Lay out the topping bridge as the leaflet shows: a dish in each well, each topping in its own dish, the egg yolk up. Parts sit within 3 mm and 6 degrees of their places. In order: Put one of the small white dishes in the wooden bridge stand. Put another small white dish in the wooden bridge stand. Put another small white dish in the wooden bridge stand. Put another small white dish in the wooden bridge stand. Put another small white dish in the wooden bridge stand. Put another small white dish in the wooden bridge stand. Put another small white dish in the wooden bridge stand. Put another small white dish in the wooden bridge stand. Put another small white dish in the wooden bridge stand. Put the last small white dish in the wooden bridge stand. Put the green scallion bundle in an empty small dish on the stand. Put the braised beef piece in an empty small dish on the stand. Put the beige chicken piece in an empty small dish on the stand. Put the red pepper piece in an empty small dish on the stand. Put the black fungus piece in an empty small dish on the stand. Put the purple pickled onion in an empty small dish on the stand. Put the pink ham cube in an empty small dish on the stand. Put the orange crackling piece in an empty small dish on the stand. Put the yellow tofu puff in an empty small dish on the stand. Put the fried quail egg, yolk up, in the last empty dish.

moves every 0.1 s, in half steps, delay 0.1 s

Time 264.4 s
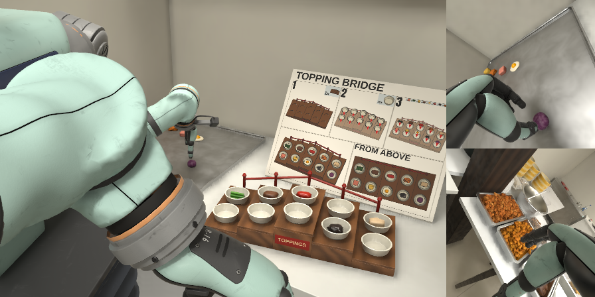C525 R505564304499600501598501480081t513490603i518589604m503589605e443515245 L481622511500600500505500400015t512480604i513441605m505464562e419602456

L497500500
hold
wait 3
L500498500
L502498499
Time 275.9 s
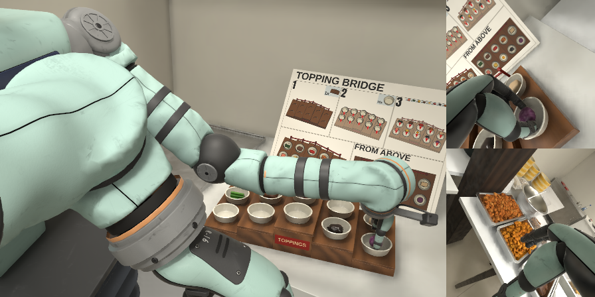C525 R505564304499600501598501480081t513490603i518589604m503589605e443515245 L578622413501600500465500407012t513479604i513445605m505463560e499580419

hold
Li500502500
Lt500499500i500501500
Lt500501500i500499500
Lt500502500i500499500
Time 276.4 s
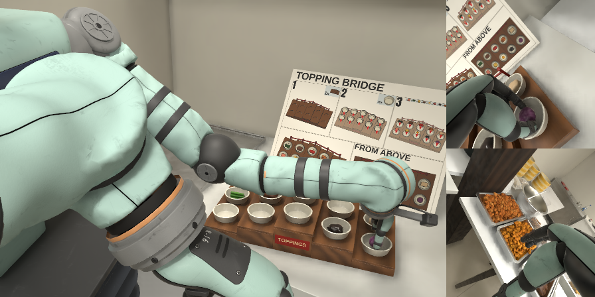C525 R505564304499600501598501480081t513490603i518589604m503589605e443515245 L578622413501600500465500406012t513479604i513444605m505463560e499580419

Lt500502500i500498500
Li500499500
hold
hold
L498490501
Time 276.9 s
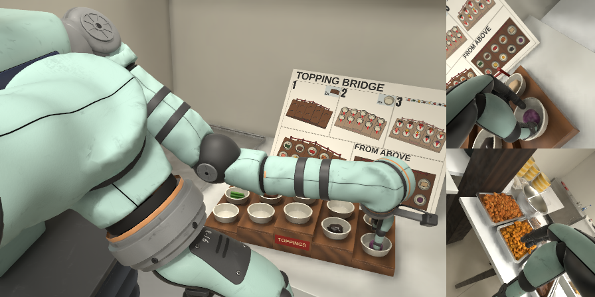C525 R505564304499600501598501480081t513490603i518589604m503589605e443515245 L578622413501600500465500406014t512480604i513443605m505463560e499580419

L498482501
L498474501i500499500m500500501
L497468503i500498500m500500502
L494458505e505496503
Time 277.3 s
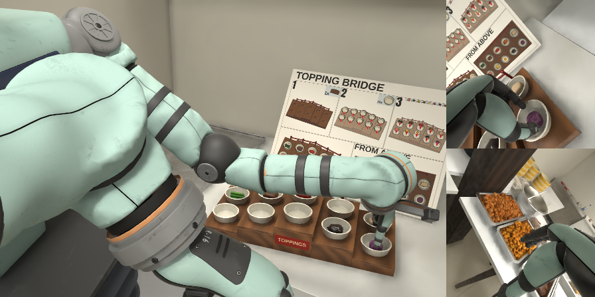C525 R505564304499600501598501480081t513490603i518589604m503589605e443515245 L578619413501600500465500407015t512481604i513442605m505463560e499580418

L493452514m500500502
L488454539
L482460565500500503500
L477468578
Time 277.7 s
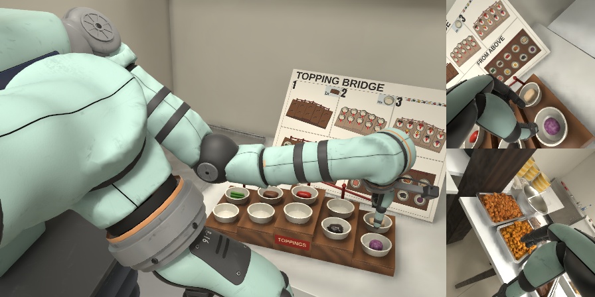C525 R505564304499600501598501480081t513490603i518589604m503589605e443515245 L577610417501600500464500407016t512481604i513441605m505464562e498581420

L473474580
L472480581501498502500
L471484580503498503500
L468484580e485516547
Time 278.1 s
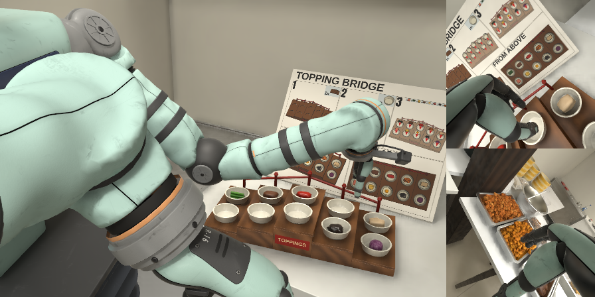C525 R505563304499600501598501480081t513490603i518589604m503589605e443515245 L571604435500600499465499406016t512481604i513440605m505464562e494587428

L466486581
L463488581501500502500
L462488579
L462490579
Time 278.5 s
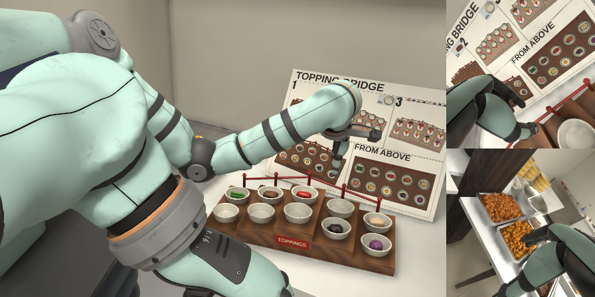C525 R505563304499600501598501480081t513490603i518589604m503589605e443515245 L564602453499600500465500406016t512481604i513440605m505464562e490591438

L462492579501498502500
L460494576e476508549
L458496575503500503500
L457496576
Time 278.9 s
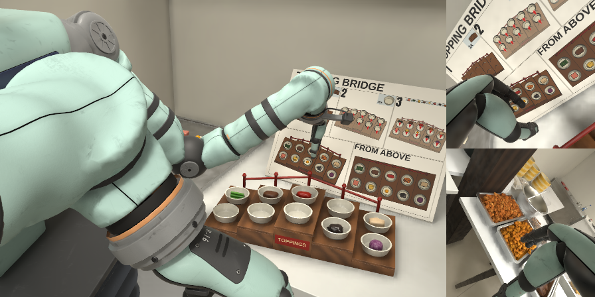C525 R505564304499600501598501480081t513490603i518589604m503589605e443515245 L556600470498600500465500406016t512481604i513440605m505464562e483594448

L456494574
L454496573
L453498574500498503500e463498549
L451498573
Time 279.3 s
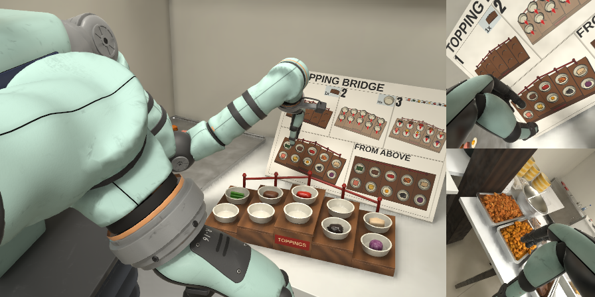C525 R505563304499600501598501480081t513490603i518589604m503589605e443515245 L546600487497600501465500406016t512481604i513440605m505464562e476595458

L451498573501500502500
L450498571
L449498570501500502500
L446498569e451490544
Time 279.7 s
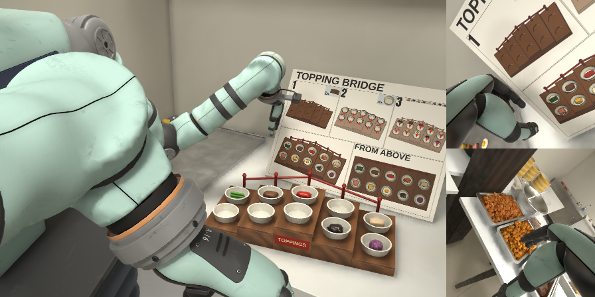C525 R505563304499600501598501480081t513490603i518589604m503589605e443515245 L535600503495600501465500406016t512481604i513440605m505464562e466594468

L445496568501498502500
L443496566
L442498565501500502500
L444498563e447484537
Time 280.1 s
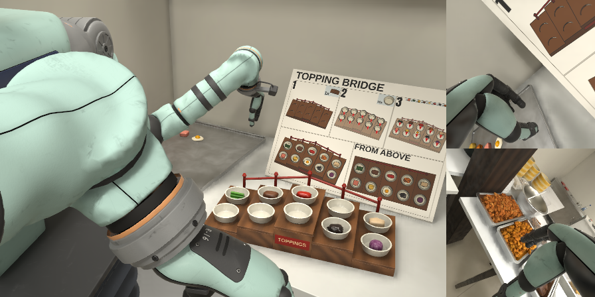C525 R505563304499600501598501480081t513490603i518589604m503589605e443515245 L523600519494600502466500406016t512481604i513440605m505464562e455592477

L444496563501500502500
L441498563
L440502562501500502500
L438502560
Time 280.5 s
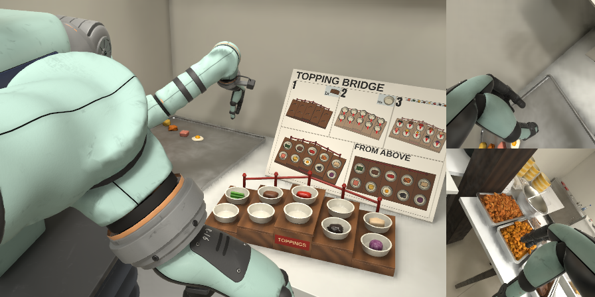C525 R505563304499600501598501480081t513490603i518589604m503589605e443515245 L511601533493600502466500406016t512481604i513440605m505464562e444589484

L437502559501498502500
L434504556
L435506553501500502500
L433510554e451480510
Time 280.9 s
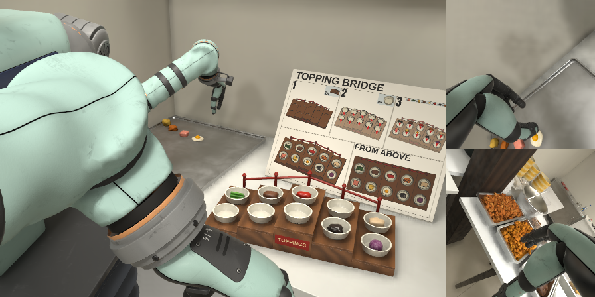C525 R505563304499600501598501480081t513490603i518589604m503589605e443515245 L497602546492600502466499406016t512481604i513440605m505464562e433585488

L432512553
L433516551
L435520547501498502500
L441528542
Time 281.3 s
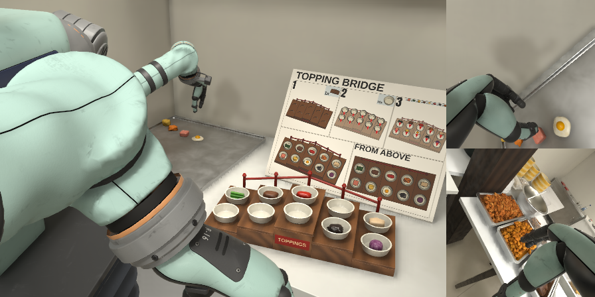C525 R505563304499600501598501480081t513490603i518589604m503589605e443515245 L482606558491600502466499406016t512481604i513440605m505464562e423581489

L452538533
L472544516503500500500
L490544503
L499538498
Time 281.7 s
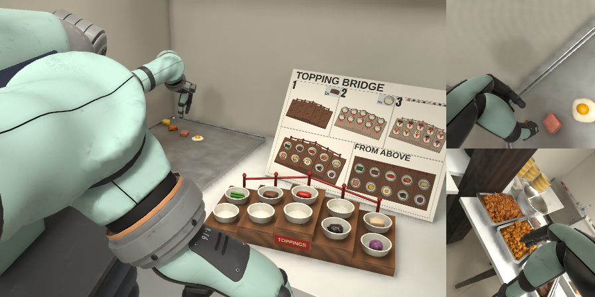C525 R505563304499600501598501480081t513490603i518589604m503589605e443515245 L472615566490600503467500406016t512481604i513440605m505464562e419581488

L500530497
L499520498
L499512498500500500500
L499504498
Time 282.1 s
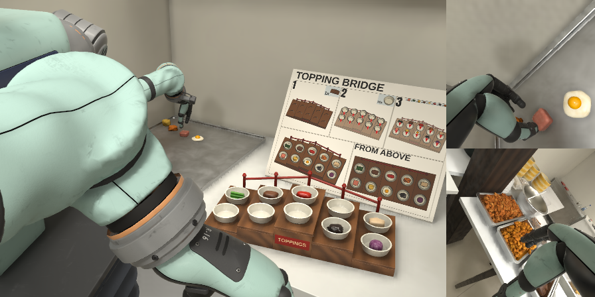C525 R505563304499600501598501480081t513490603i518589604m503589605e443515245 L472622566491599503467500406016t512481604i513440605m505464562e420583487

hold
hold
L499496498
hold
L500496497
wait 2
